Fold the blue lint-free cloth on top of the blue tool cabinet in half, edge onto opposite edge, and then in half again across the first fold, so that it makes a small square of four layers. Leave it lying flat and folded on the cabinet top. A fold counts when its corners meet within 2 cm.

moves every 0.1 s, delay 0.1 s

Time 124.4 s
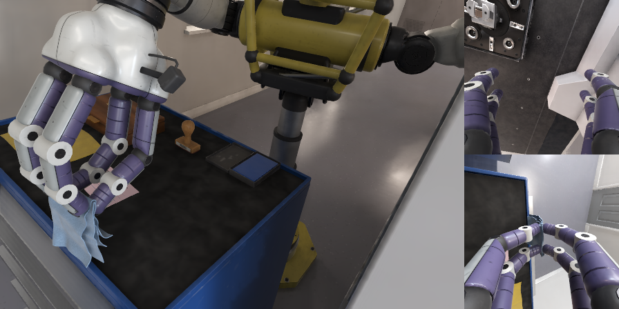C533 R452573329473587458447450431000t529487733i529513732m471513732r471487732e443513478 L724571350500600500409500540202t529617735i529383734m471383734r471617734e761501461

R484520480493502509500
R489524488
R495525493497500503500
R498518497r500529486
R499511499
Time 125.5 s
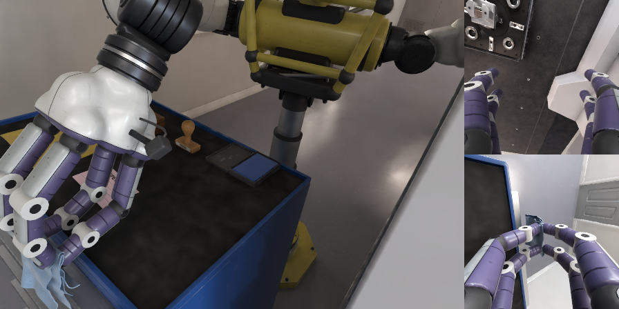C533 R445585321463580452451440437000t529487733i529513732m471513732r471488732e445521474 L724571350500600500409500540202t529617735i529383734m471383734r471617734e761501461

hold
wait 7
R503502503501500499500
R506504507e497495503
R510505513502500499500
R514504518502500498500
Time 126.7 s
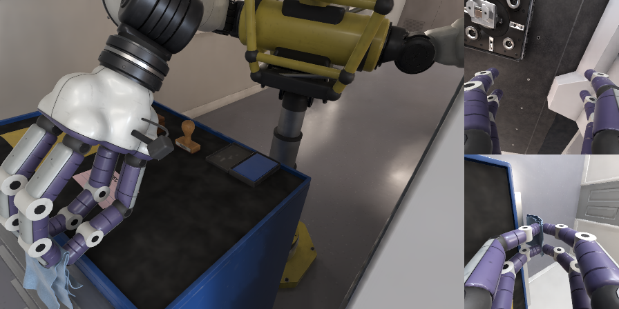C533 R447586322463580453451441436000t529487733i529513732m471513732r471488732e444520475 L724571350500600500409500540202t529617735i529383734m471383734r471617734e761501461

R518504522502500498500
R521505525502500498500
R523507527e488490510
R523509527
R523510528
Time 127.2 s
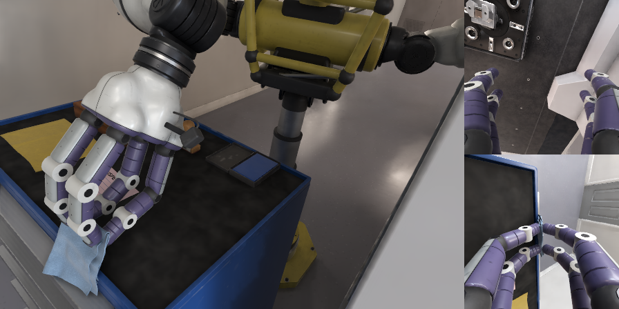C533 R456589334465581454450442436000t529487733i529513732m471513732r471488732e436516480 L724571350500600500409500540202t529617735i529383734m471383734r471617734e761501461

R523510528
R523507528e494492507
R523505527e496491506
R522503526503500499500e497493505
R520503524e498495504
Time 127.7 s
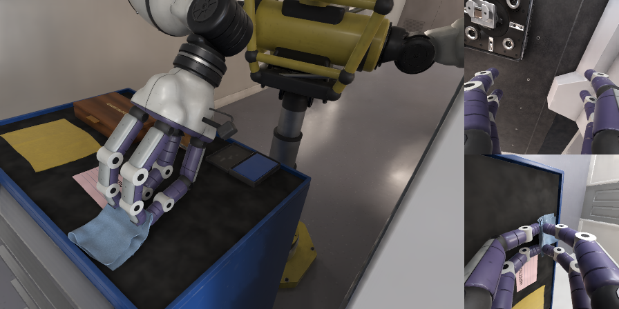C533 R468593350465581454450442436000t529487733i529513732m471513732r471488732e431511485 L724571350500600500409500541202t529617735i529383734m471383734r471617734e761501461

R516502519e499496503
R512501513e500498501
R507501507e501498500
hold
hold
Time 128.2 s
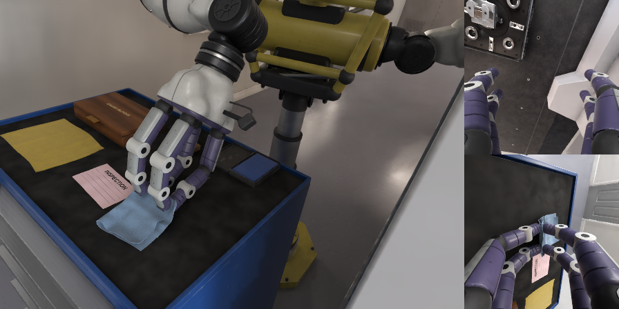C533 R475594359465582455450443435000t529487733i529513732m471513732r471488732e429509487 L724571350500600500409500540202t529617735i529383734m471383734r471617734e761501461

hold
hold
hold
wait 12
R501499501t500517492i500475488m500475487r500524488
R502499502t500505497i500490496m500490495r500510496
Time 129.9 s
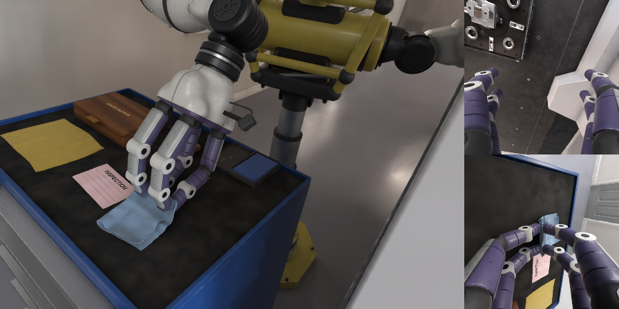C533 R475594359466583456450444434000t529487733i529513732m471513732r471488732e430509486 L724571350500600500409500540202t529617735i529383734m471383734r471617734e761501461

R504497505t500490501i500509502m500508501r500491502
R506494508t500489502i500511503m500511502r500489503
R508489510502500498500t500482502i500520503m500519502r500480503
R509486511505500496500t500492502i500511502m500511502r500488502
R505483506510500492500t500492501i500510501m500510501r500490501
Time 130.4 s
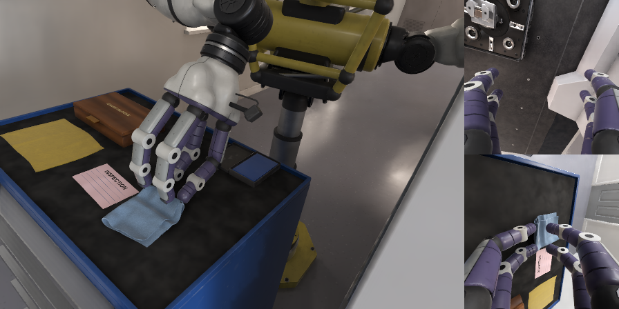C533 R478591363467584457449446433029t529472734i529526735m471526734r471474734e429508488 L724571350500600500409500540202t529617735i529383734m471383734r471617734e761501461

R500482500514501489500t500497500i500504500r500496500
R494485493515501488500
R492491490514500489500e516510485
R493497492509500493500e513506489
hold
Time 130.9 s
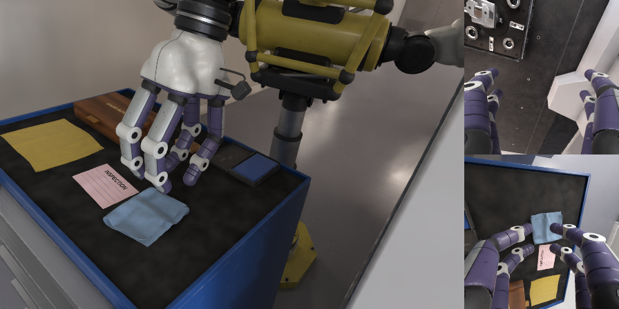C533 R478584363484596479442474423040t529467735i529532735m471533735r471468735e433510484 L724571350500600500409500540202t529617735i529383734m471383734r471617734e761501461

R500500500
hold
R499501499500500500500t500505500i500494500m500494500r500505500
R494505493504500496500
R490511488508501493500t500505500i500495500r500505500
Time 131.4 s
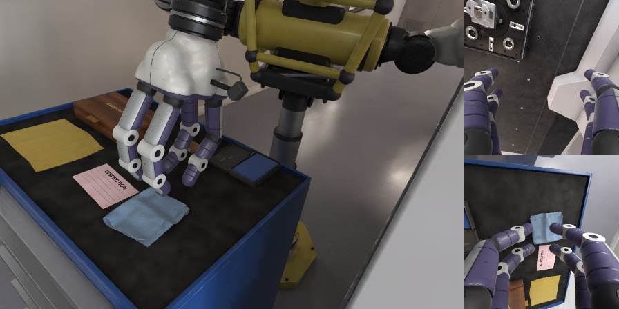C533 R477585362485597481441475423035t529470735i529530735m471531735r471469735e435511483 L724571350500600500409500540202t529617735i529383734m471383734r471617734e761501461

R488518485511501491500t500506498i500492497m500492497r500509497
R489521485511500491500t500501500i500499500m500499500r500501500
R492520489508500494500i500501500
R495519493505500497500
R498514497
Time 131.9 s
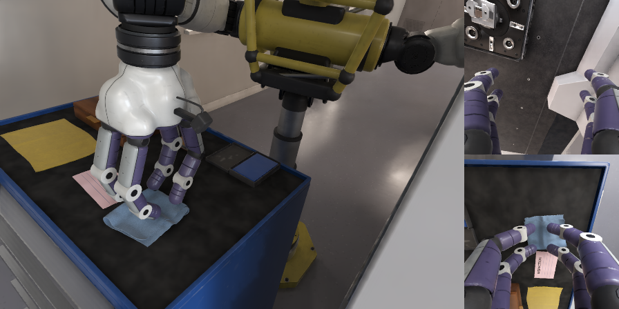C533 R473594356500600500439500421027t529474734i529526734m471526734r471474734e448523472 L724571350500600500409500540202t529617735i529383734m471383734r471617734e761501461

R499510498500500501500
R500506500
hold
R501501501
R503501504
